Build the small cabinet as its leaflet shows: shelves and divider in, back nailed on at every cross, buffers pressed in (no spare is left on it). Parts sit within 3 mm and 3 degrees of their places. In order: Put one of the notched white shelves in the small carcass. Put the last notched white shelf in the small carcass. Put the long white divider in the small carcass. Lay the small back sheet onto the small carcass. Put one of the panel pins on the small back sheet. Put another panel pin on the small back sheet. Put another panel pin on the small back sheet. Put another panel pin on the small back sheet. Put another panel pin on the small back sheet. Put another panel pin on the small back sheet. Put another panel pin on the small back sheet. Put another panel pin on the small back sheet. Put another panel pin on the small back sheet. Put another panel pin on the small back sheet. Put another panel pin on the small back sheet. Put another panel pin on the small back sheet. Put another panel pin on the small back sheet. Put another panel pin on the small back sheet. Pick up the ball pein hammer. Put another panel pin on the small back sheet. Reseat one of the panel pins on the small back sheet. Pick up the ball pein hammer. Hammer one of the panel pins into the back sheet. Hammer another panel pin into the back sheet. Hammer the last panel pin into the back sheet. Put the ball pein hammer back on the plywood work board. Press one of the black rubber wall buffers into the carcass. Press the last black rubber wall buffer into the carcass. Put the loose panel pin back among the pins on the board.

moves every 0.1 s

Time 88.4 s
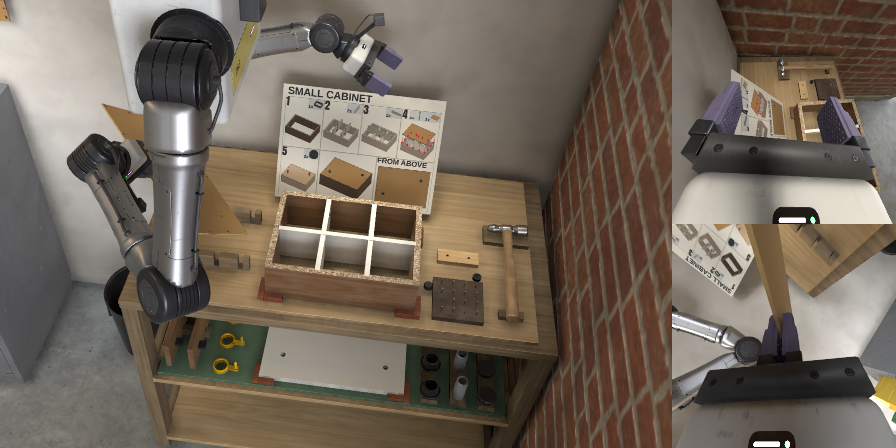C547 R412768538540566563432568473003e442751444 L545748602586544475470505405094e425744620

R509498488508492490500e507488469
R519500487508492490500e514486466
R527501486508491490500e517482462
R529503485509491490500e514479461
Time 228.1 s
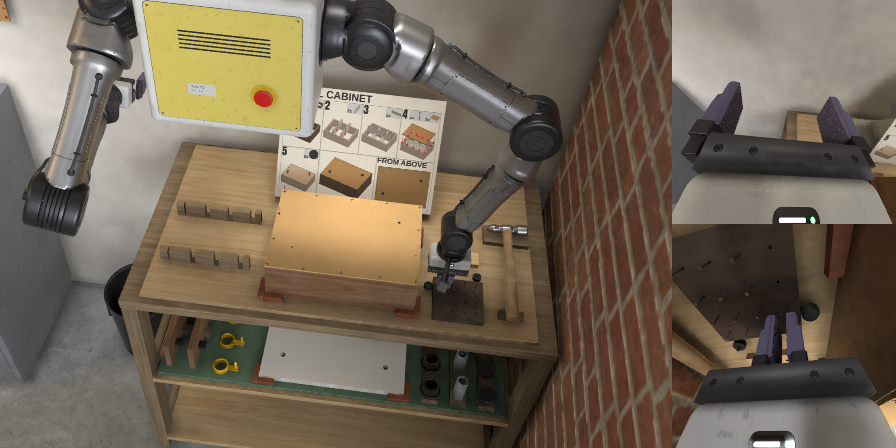C547 R582844528500600499401500511010e606719526 L386758606507522597599508491094e385739480

R501512500
R500509501
R500505500
R500502500
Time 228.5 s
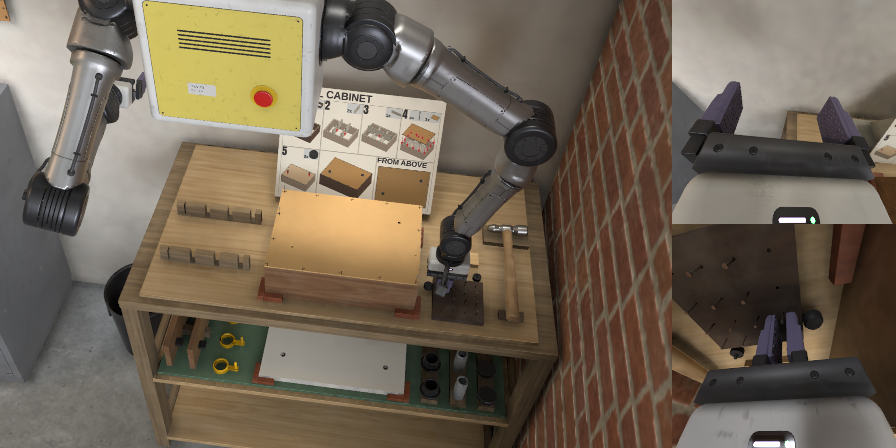C547 R582847529500600499401500511010e605723526 L386758606507522597599508491094e385739480

hold
R500500500500500500490
hold
hold
hold
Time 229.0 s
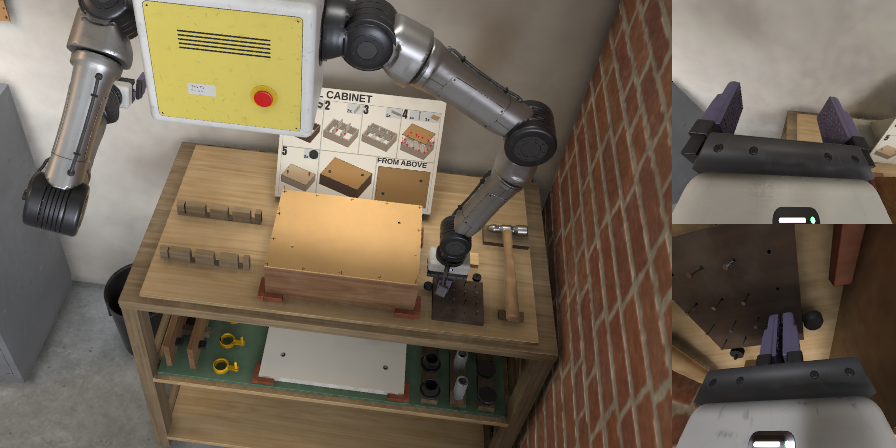C547 R582847529499600499401500511003e605723526 L386758606507522597599508491094e385739480

R501500500
hold
hold
R501489500
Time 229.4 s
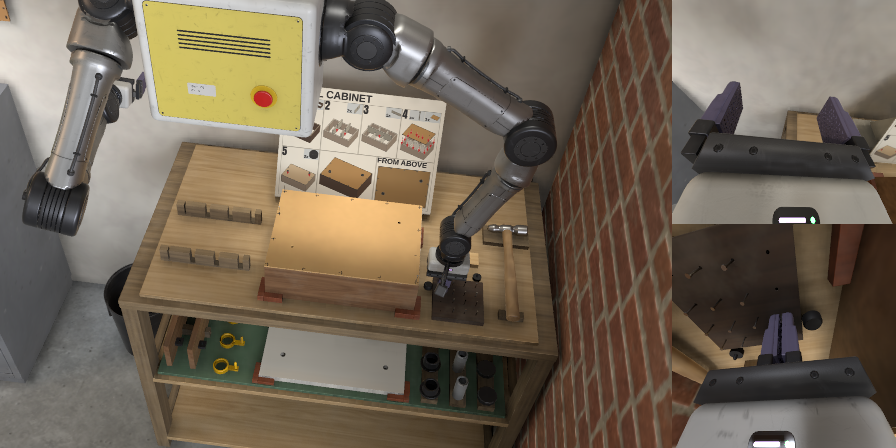C547 R582847529499600499401499511002e605723526 L386758606507522597599508491094e385739480

R501477500
R501462500
R500454500
R500449500
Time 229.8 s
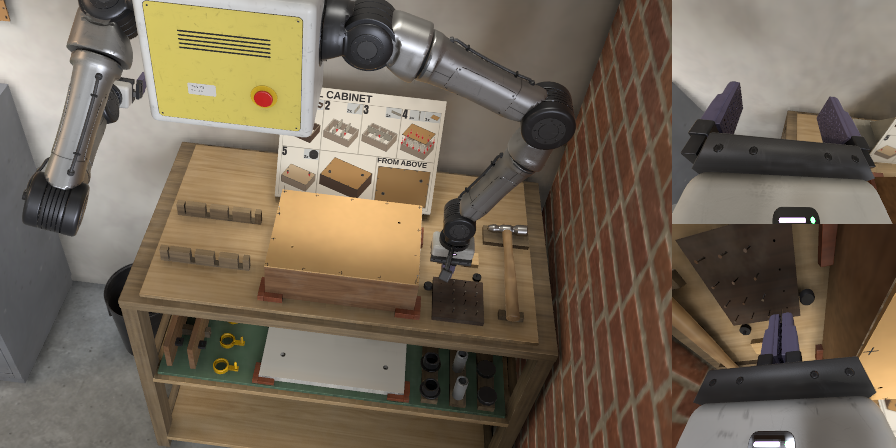C547 R582831528500600499401500511002e610711525 L386758606507522597599508491094e385739480

R500449500
R495451501
R487456502500499500500
R476468503500494500500
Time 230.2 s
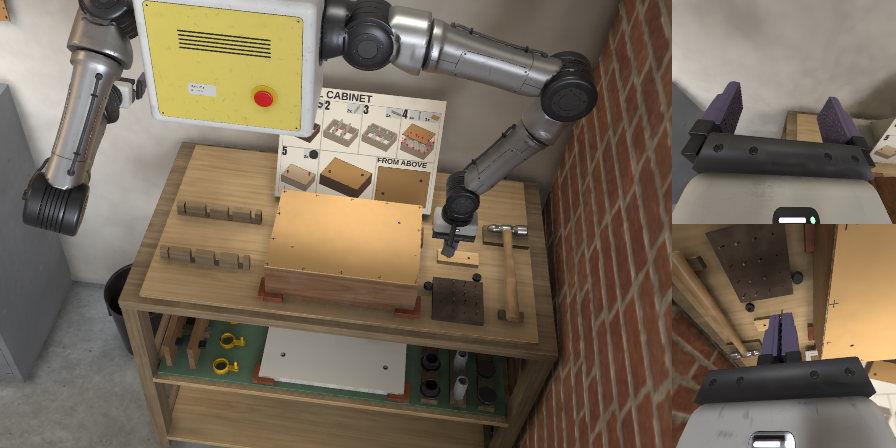C547 R579812529500600499400500510002e615694525 L386758606507522597599508491094e385739480

R467482503500489500500
R461494504500485501500
R459499504500483501500
R460501505500481500500e495526504
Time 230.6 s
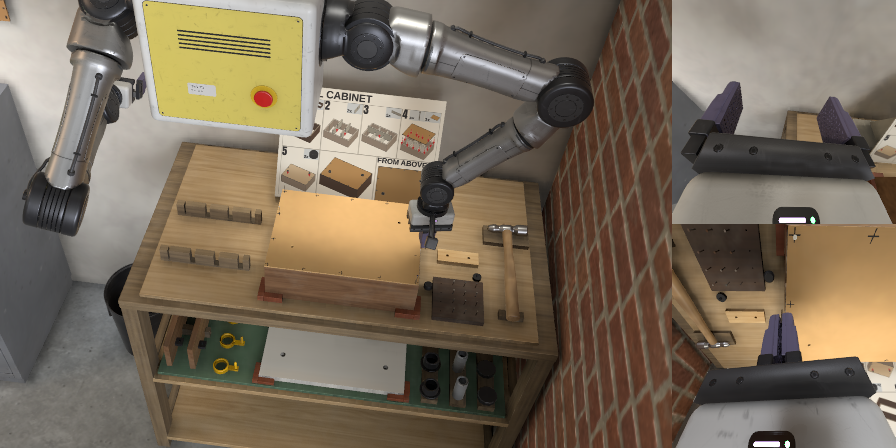C547 R564809531500600499401500488002e614697525 L386758606507522597599508491094e385739480

R461501504500481500500
R461501505500482500500
R461501504500482500500
R460500504500482500500
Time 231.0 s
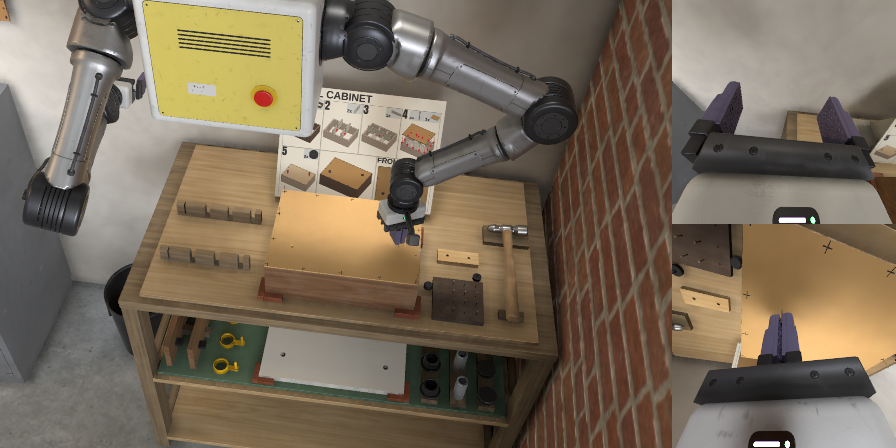C547 R550810532500600499406500465002e611709527 L386758606507522597599508491094e385739480

R461500505500482500500
R460500505500482500500
R461500505500482500500
R460500504500482500500e481536512
